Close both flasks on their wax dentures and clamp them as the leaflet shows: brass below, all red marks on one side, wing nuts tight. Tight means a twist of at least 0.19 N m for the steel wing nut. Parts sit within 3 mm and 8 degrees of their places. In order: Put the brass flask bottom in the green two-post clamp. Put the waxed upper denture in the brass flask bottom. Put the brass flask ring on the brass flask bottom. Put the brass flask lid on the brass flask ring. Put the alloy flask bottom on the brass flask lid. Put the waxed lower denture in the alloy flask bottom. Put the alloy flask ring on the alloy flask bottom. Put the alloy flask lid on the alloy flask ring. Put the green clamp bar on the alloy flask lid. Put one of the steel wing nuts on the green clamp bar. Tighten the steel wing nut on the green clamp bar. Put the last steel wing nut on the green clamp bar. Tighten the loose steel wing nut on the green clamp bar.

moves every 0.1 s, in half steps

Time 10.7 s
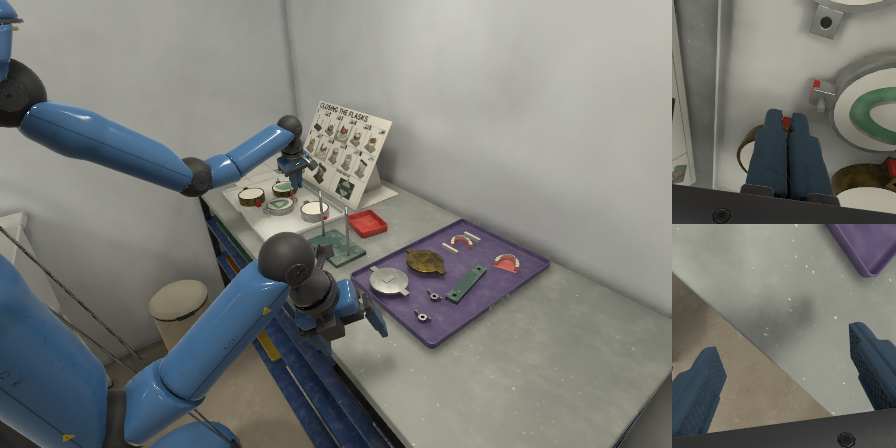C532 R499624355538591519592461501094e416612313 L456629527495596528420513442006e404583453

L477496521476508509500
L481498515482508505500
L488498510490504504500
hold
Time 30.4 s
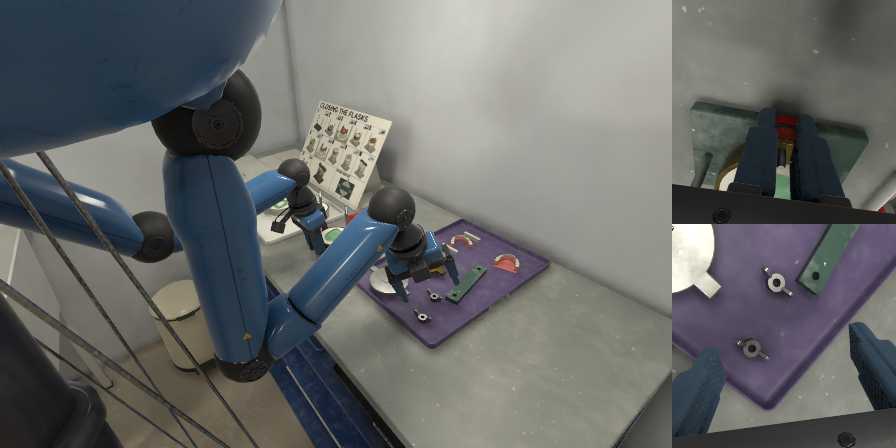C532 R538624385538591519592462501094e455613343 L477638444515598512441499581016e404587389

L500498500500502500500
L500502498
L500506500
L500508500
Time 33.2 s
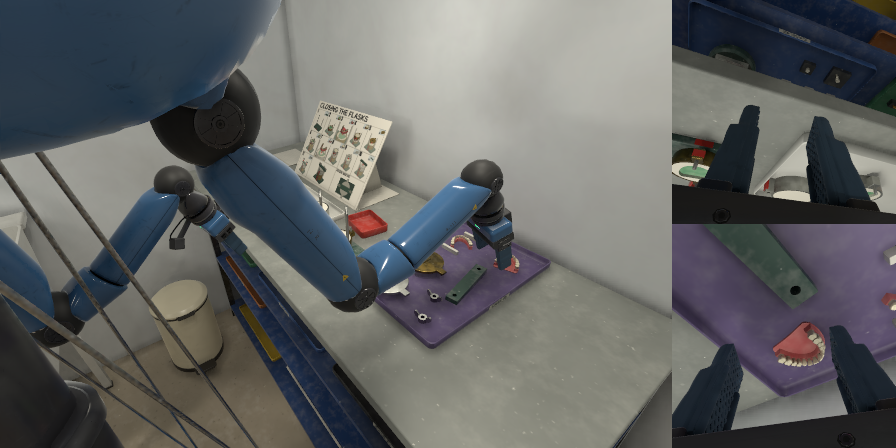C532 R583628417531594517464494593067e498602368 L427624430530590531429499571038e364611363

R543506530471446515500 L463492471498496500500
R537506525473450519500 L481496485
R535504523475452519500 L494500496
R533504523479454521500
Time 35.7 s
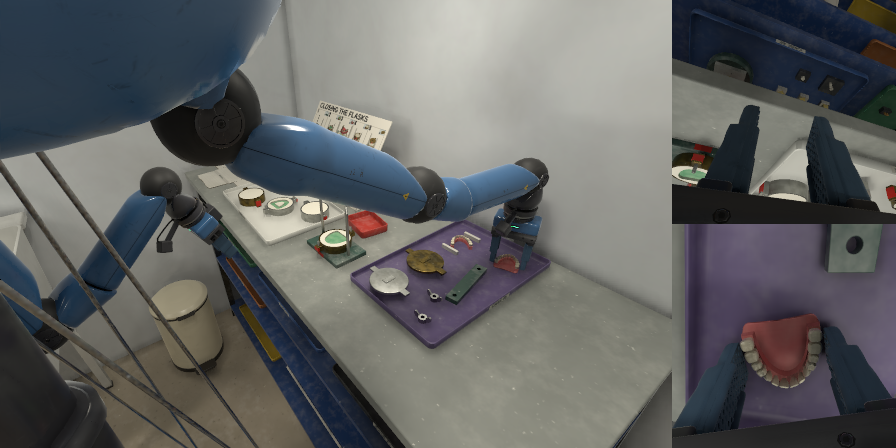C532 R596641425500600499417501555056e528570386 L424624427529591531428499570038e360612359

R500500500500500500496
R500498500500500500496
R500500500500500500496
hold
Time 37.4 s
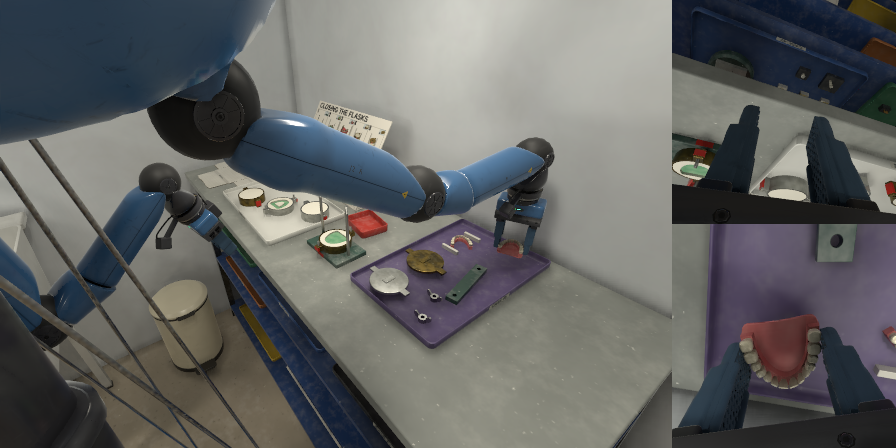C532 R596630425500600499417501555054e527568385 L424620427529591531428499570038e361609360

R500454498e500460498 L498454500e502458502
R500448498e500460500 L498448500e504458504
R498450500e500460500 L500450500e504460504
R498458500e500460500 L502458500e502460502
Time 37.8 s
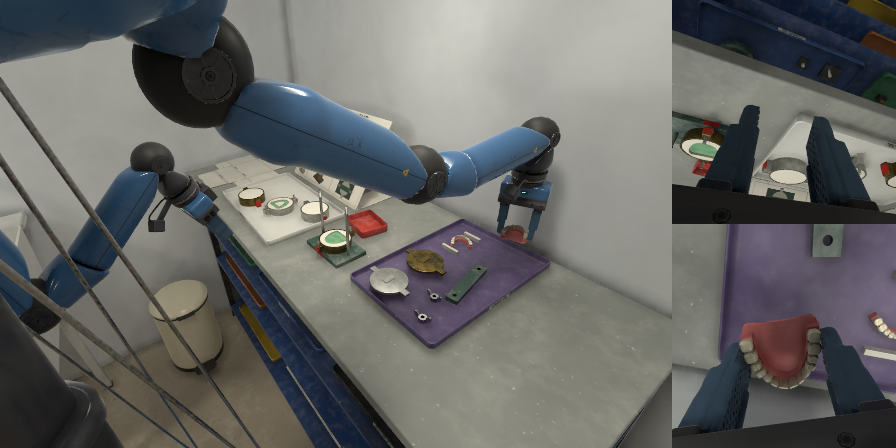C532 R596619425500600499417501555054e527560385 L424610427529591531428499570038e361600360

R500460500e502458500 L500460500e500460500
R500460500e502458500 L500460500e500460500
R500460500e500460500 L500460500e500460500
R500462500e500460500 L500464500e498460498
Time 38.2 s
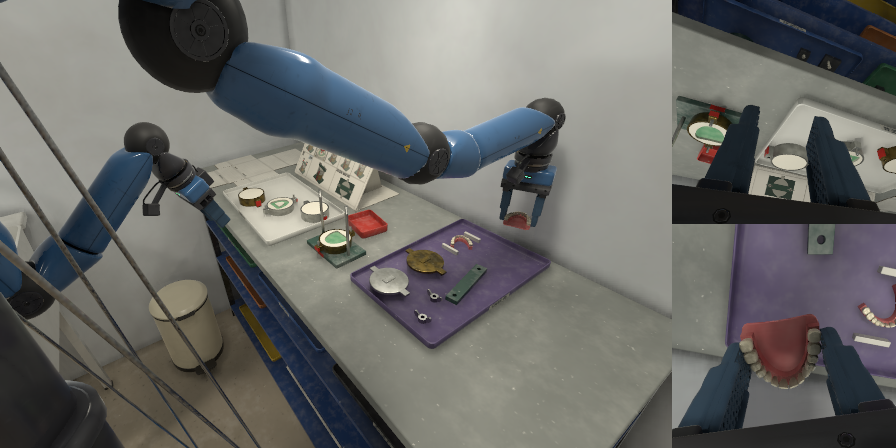C532 R596610425500600499417501555054e527550385 L424601427529591531428499570038e361591360

R500460500e500460500 L498460500e500460500
R500460500e500460500 L498460498e500460500
R498462500e500460500 L500462500e500460500
R498460500e500460500 L500460500e500460500
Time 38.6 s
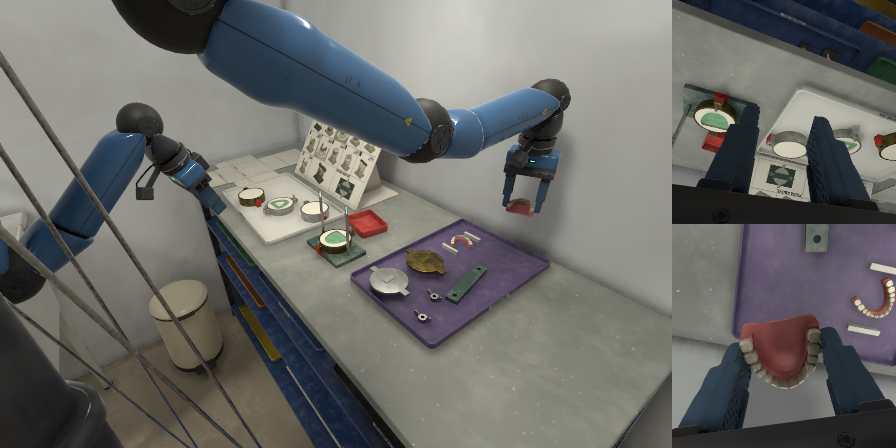C532 R596601425500600499417501555054e527541385 L424592427529591531428499570038e361582360

R500458500e500460500 L500458500e500460500
R500464498e502460500 L500466500e498460498
R500478498e502464500 L500478500e494466494
R500490500 L500490498e496482496
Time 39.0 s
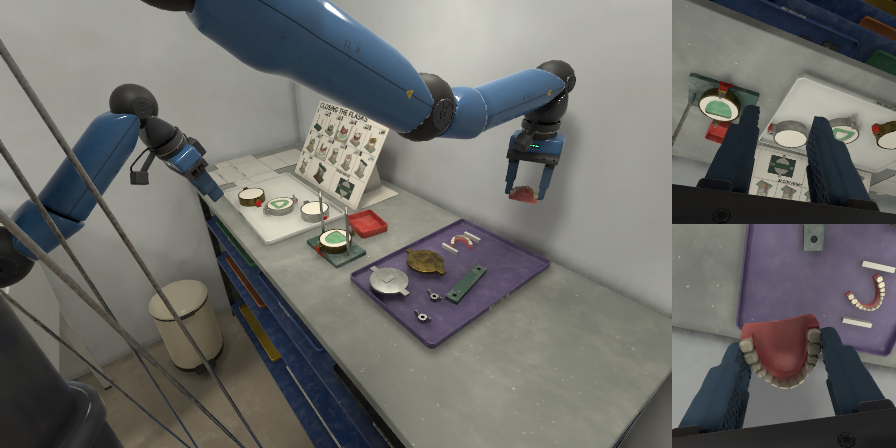C532 R596594425500600499417501555054e527533385 L424585428529591531428499570038e361574360

hold
hold
hold
hold
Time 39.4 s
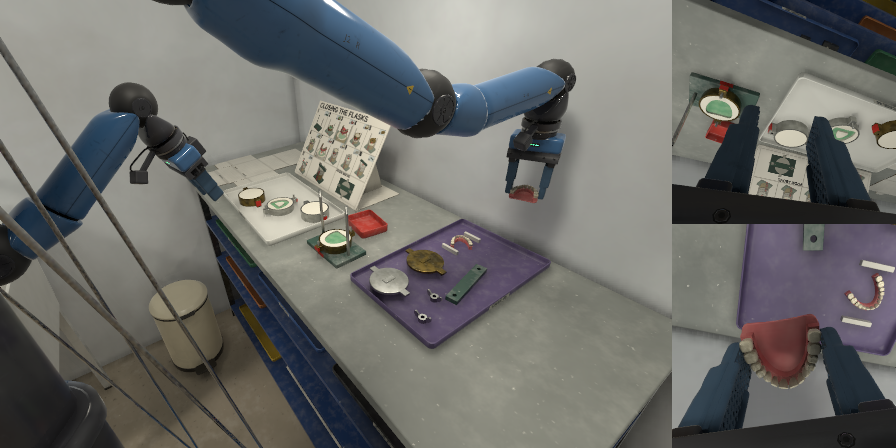C532 R596594425500600499417501555054e527532385 L424585427529591531428499570038e361573359

R484498491504490496500 L498498500
R467498483506478490500
R451498474507470486500
R443496472507464484500
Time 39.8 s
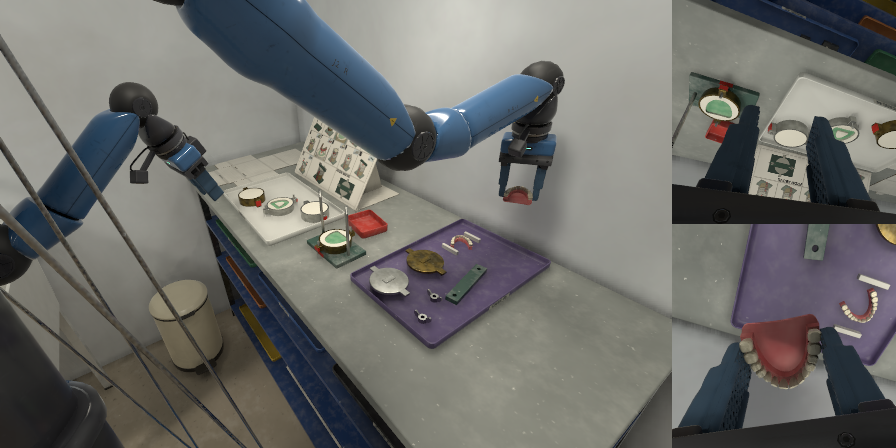C532 R590593422507600504410505543054e518546380 L424585427529591531428499570038e361573359

R433498467505460482500
R427498463505454478500
R421498463503450476500
R419498465501450474500
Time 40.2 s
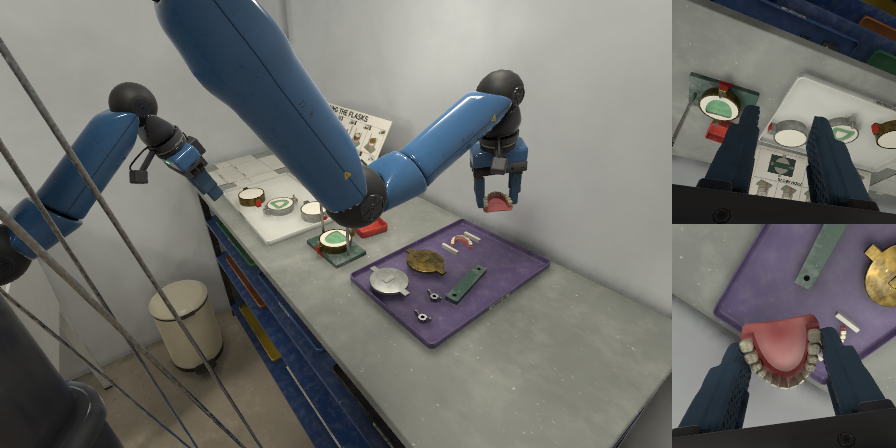C532 R574592414521597512403519511054e498563369 L424585427529591531428499570038e360573359

R415500469499446476500
R409504473495442478500
R403512482491440480500
R398518492489438484500
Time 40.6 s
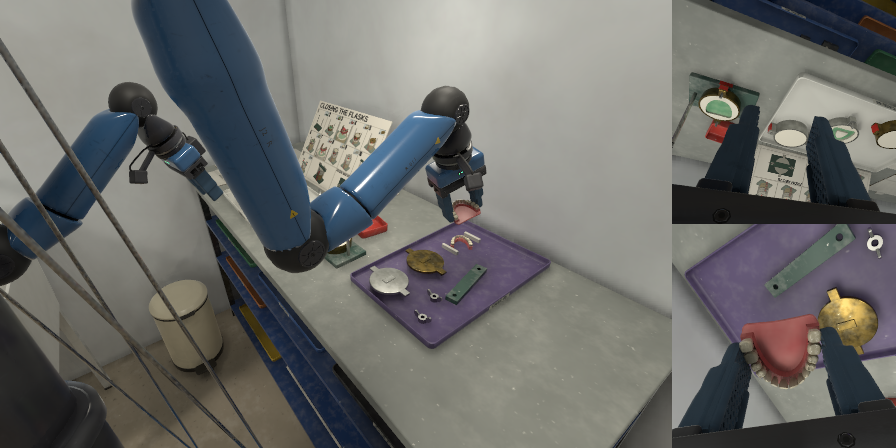C532 R557593409530593520410535474054e476572356 L424584427529591531428499570038e360573359

R398520500488438488500
R398524508486438491500
R397528514486438493500
R399530516486436493500
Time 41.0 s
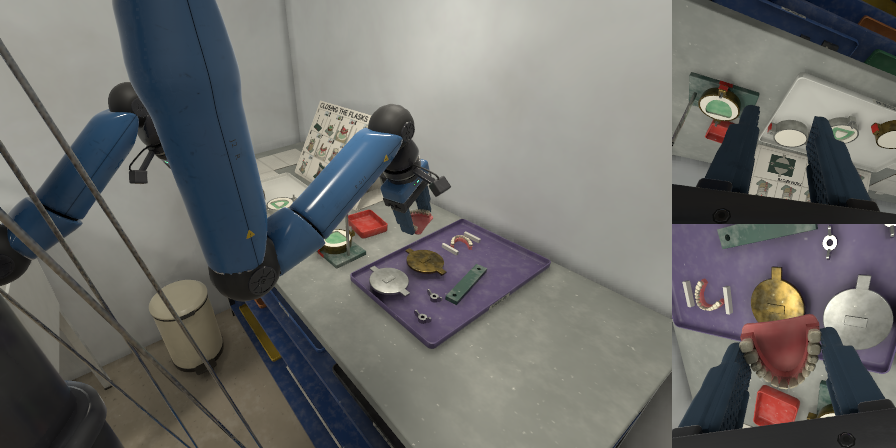C532 R531599410528593525441537428054e460574345 L424584427529591531428499570038e360573359

R399530518486436493500
R401532524484438495500
R405536532482440497500
R410540539480442501500
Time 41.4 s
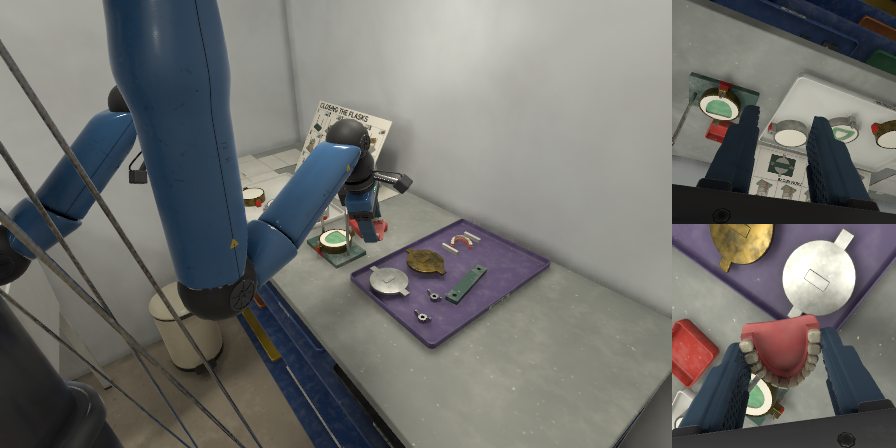C532 R509606415520595524484528405054e455573337 L424584427529591531428499570038e361573359

R416542545478446505500
R420544551478448507500
R424544555478450509500
R428544557478450511500
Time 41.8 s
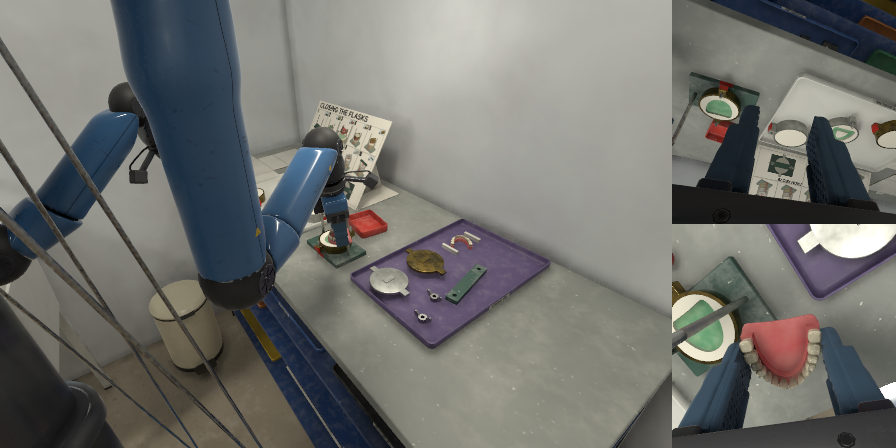C532 R491616426508599513523511403054e460574344 L424584427529591531428499570038e361573359

R428542557479450513500
R428542557481452515500
R460536561485460513500
R513524569490472510500
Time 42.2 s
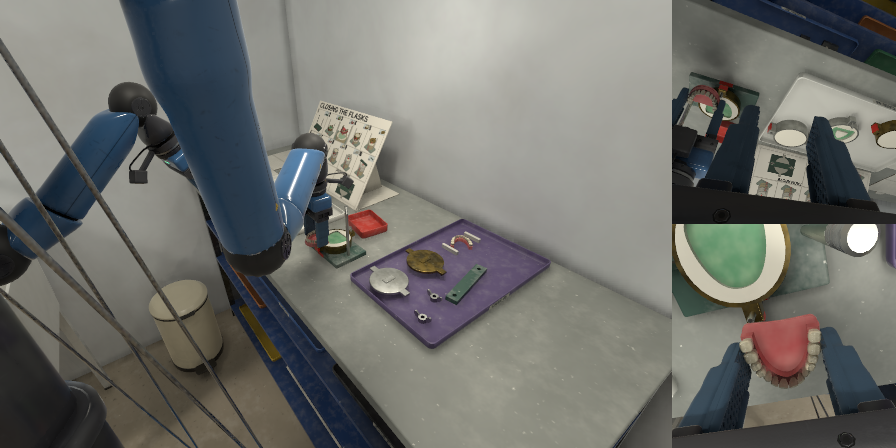C532 R478625438497600499556501417054e464573361 L424584427529591531428499570038e361573359

R553514570496486506500
R572506563
R560508544
R533520521
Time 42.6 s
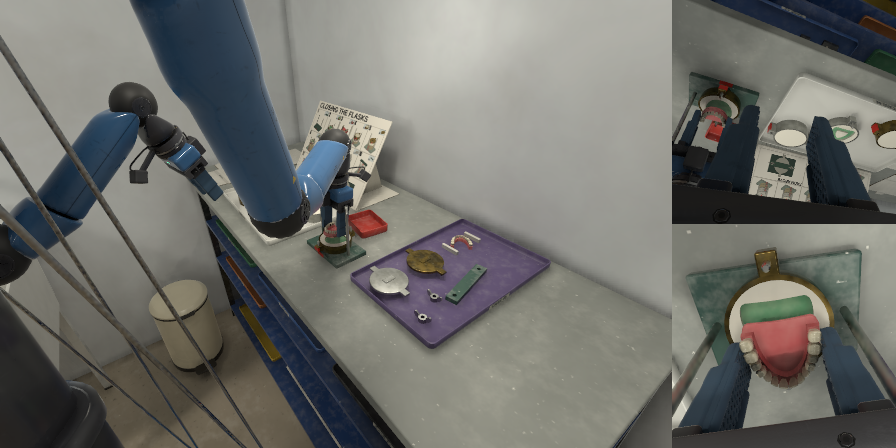C532 R490628452493600497561501421054e471568377 L424585428529591531428499570038e360573359

R510522504500500498500
R500508500
hold
hold
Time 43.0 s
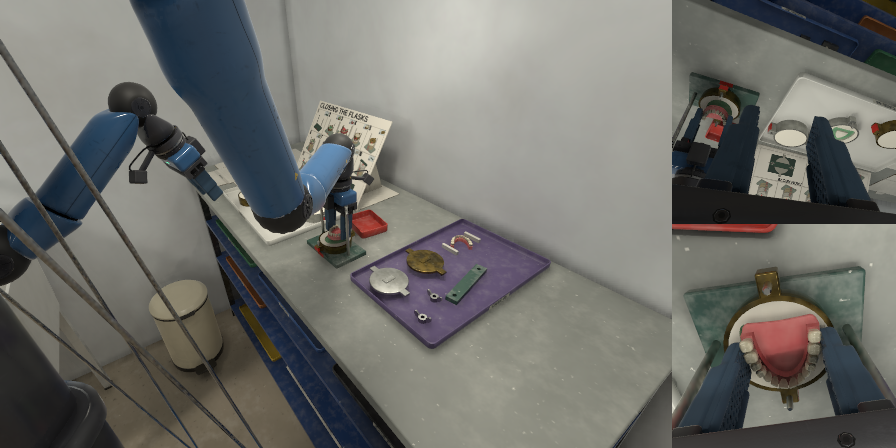C532 R491631452494600497561501421054e471567378 L424584427529591531428499570038e360573359

hold
R494504500504502496500
R488506500508504492500
R490502498
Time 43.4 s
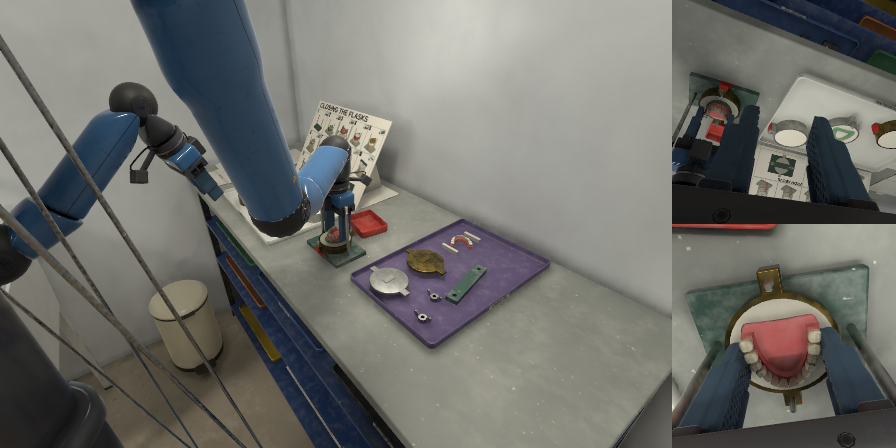C532 R490632453497600500560501420054e470568376 L424585428529591531428499570038e360573359

hold
hold
hold
R502502502508498490500
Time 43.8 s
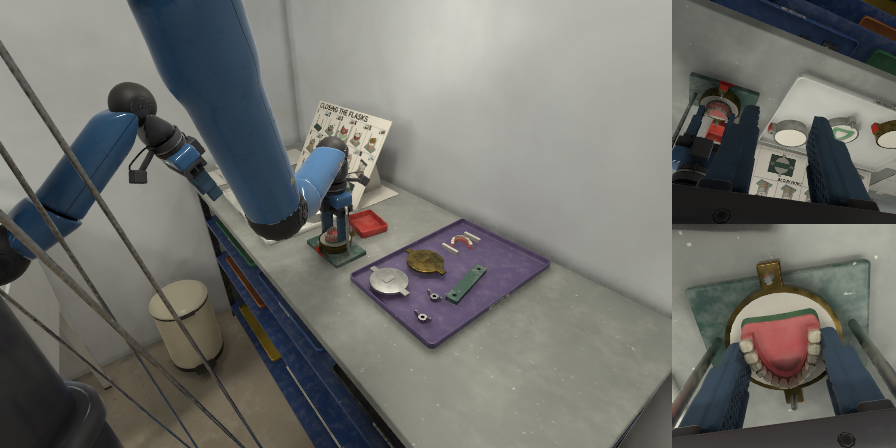C532 R489632452498600500560502420054e469569375 L424584427529591531428499570038e360573359

R502502502515498481500
R500504500513500482500
R498506500
R498504498502500498500
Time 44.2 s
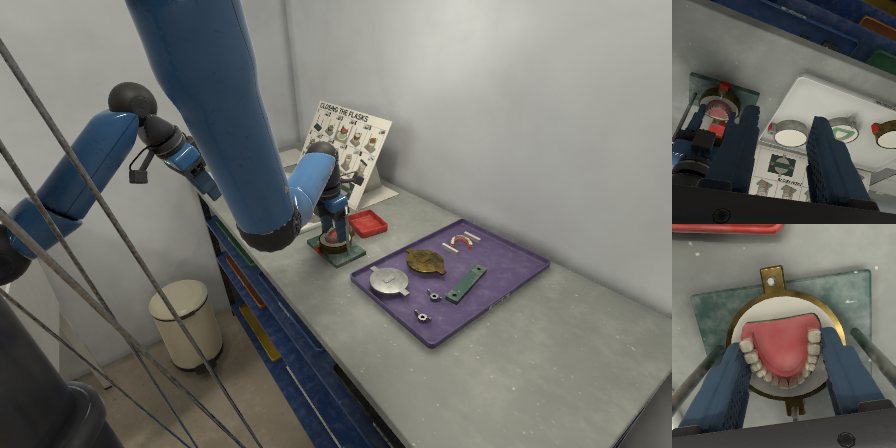C532 R490633453509599509560502420054e467570370 L424584427529591531428499570038e361573359

R498502498
R498502498498500502500
R498504498494500508500
R498504498489500514500
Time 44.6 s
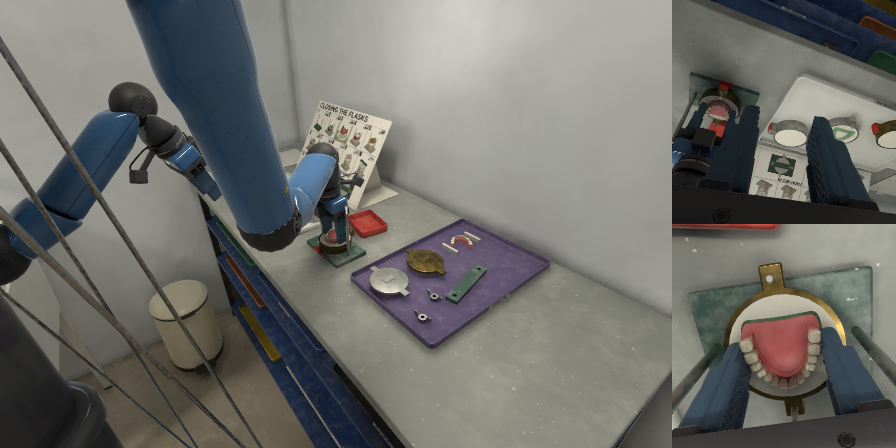C532 R489634452506600507560502420054e467570371 L424584427529591531428499570038e360573359

R500504500487500518500
R500504500492500512500
R500504502
hold
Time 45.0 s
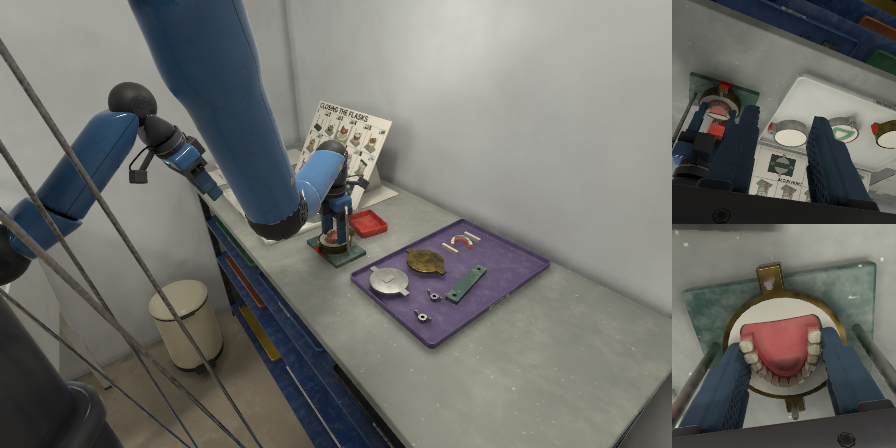C532 R489634452498600500560501420054e469569375 L424584427529591531428499570038e360573359

R500504500500500502500
hold
hold
R500504500500500500514
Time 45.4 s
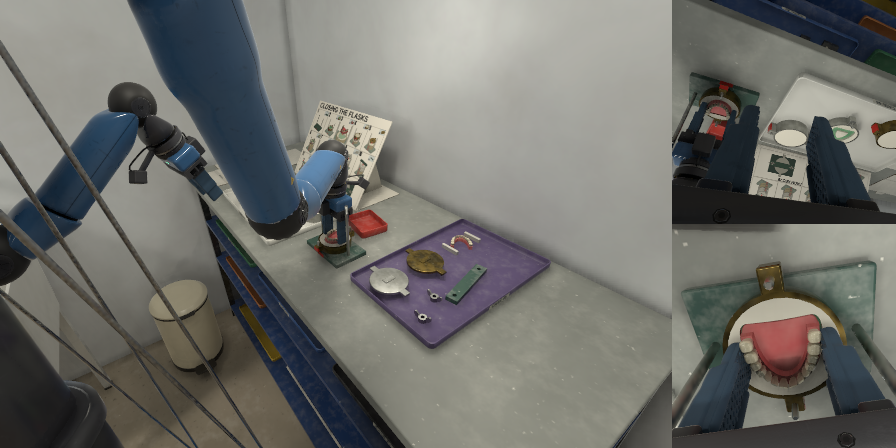C532 R489634452498600500560502420054e469569376 L424584427529591531428499570038e360573359

R500504500500500500513
hold
hold
hold
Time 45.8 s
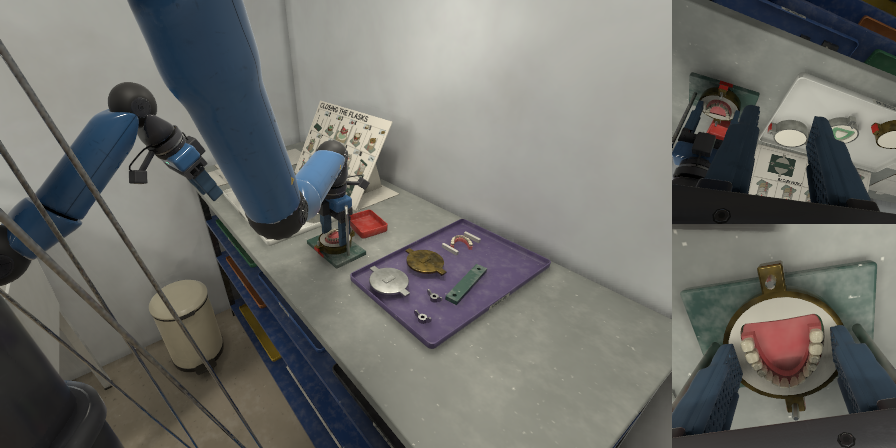C532 R489635452498600500560501420067e469569376 L424584427529591531428499570038e360573359

hold
R498492498 L490500502500496500500
R494470496 L470500505500490500500
R475462483 L444500510498482502500
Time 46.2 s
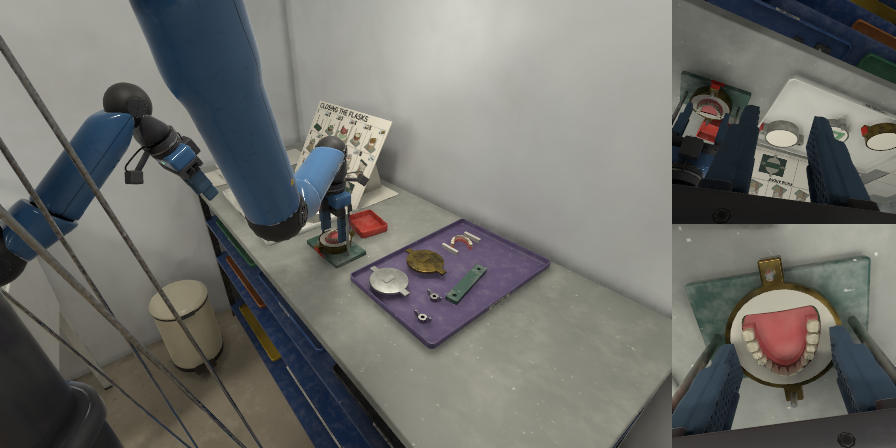C532 R488630452498600500560502420067e469569375 L419585428527591532425499566038e359573358

R443472462 L417500513498476502500
R424484453504506500500 L403498512500472500500
R419490465512516500500 L399498512502468500500
R432494493520528501500 L397500514502468500500
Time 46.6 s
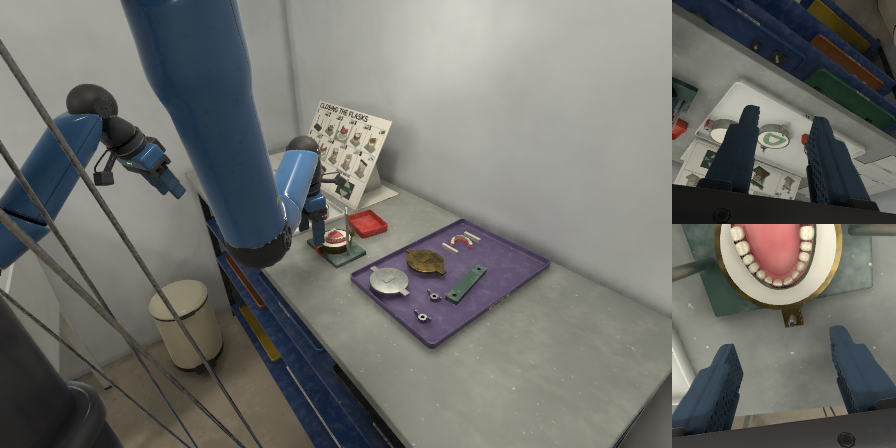C532 R472627444498600507553507415067e464572362 L398584431520591537412500547038e354574352

R459500526526538503500 L397500516500468502500
R474504545528542505500 L399500518500468502500
R478504551530544507500 L401500520500468502500
R476502555530546511500 L401500516500470502500
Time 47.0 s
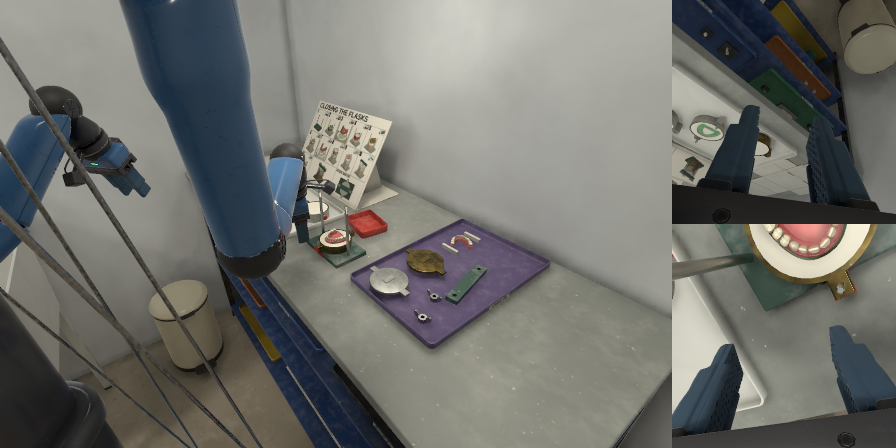C532 R466628454500596529522528407067e462573357 L375584435510591540403500525038e352574346

R472500559529552517500 L401500514502470502500
R466502565521560525500 L413500513502474500500
R459504571511568532500 L436500510502480500500
R463504567505564532500 L462500507500488502500
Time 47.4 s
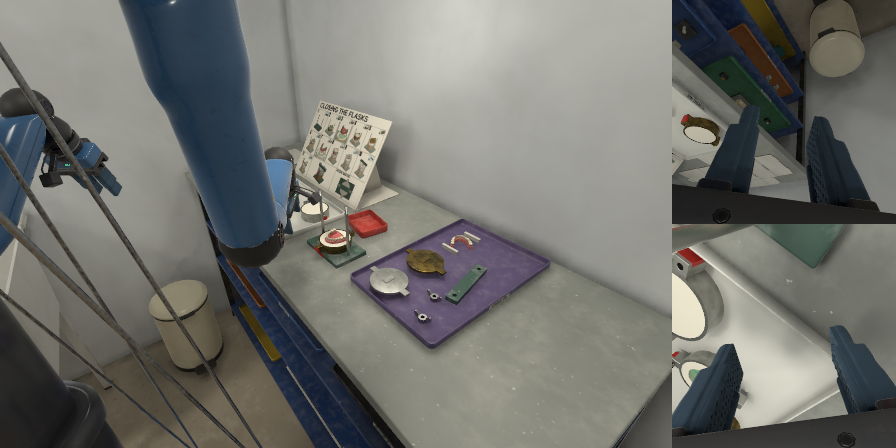C532 R458628468499591541471539413067e461572363 L359584437503591542400500508038e353573344

R472504553501550524500 L484500503
R483502531499530516500
R494500512
R500498500502502502500 L502498498
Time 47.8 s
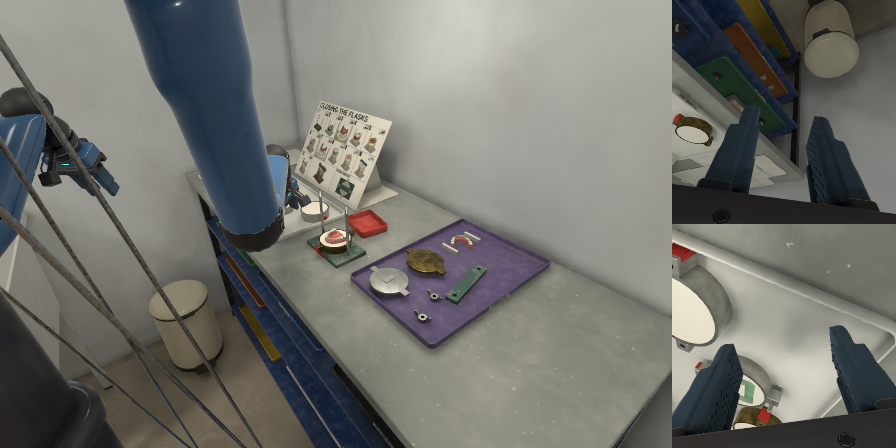C532 R454629474498591541451535420067e460571370 L358584437502591542400499507038e353573345

hold
hold
hold
hold
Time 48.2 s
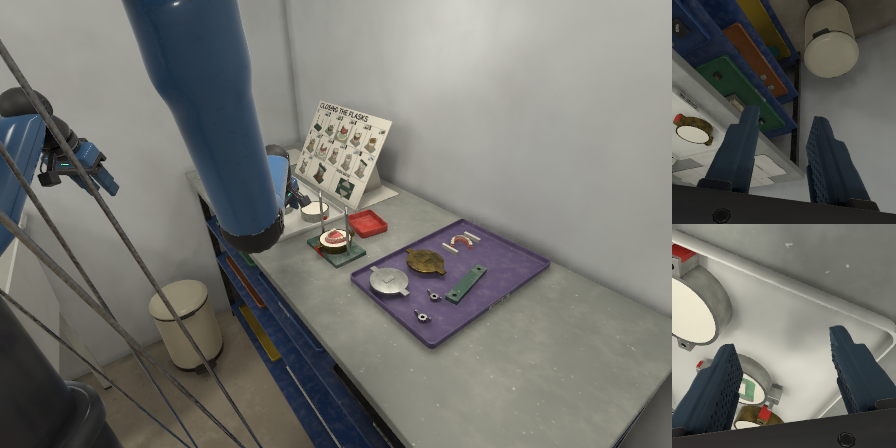C532 R454629474498591542451536421067e460571370 L358584437502591542400499507038e353573345

L500500502
hold
hold
hold
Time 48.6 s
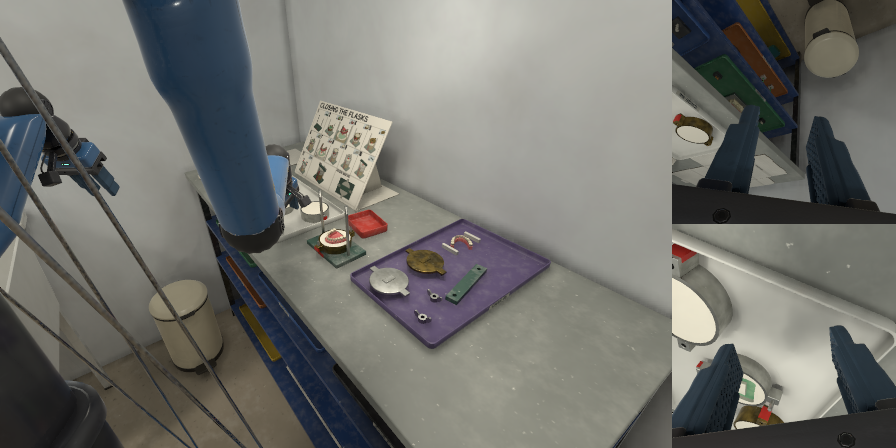C532 R455629474498591542451536420067e460571370 L358584437502591542400499507038e353573345

B502502499
B507506496
B515513492
B522519488
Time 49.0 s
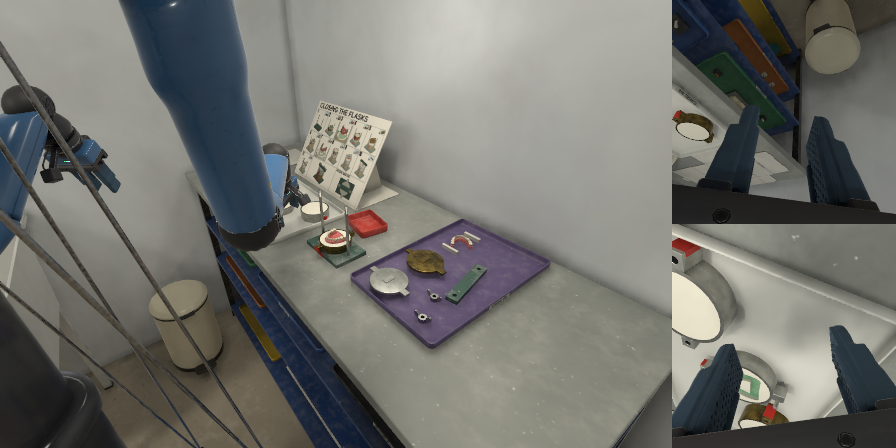C532 R454628477498591542449536422067e458571372 L357584442503591542400499509038e351573349

B528524484
B531527483
B532528482
B532527482
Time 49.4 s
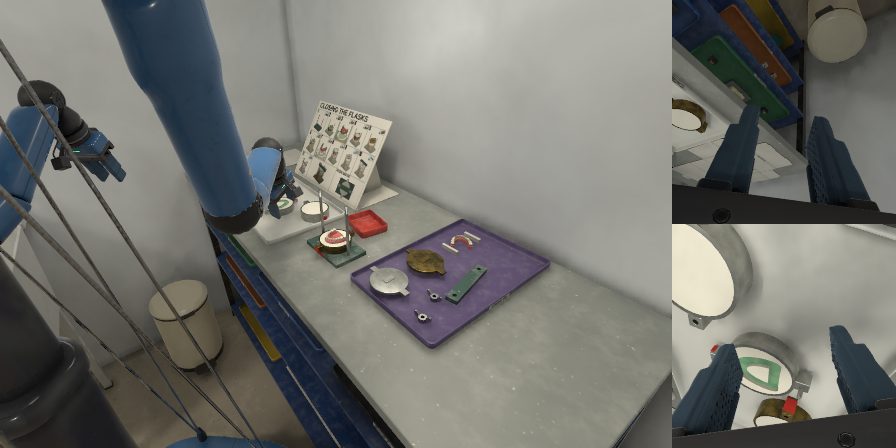C532 R450629490501591542445535424067e449571384 L351585461505591541401499515038e341573366

B529525483
B524521486
B518516490
B511510494
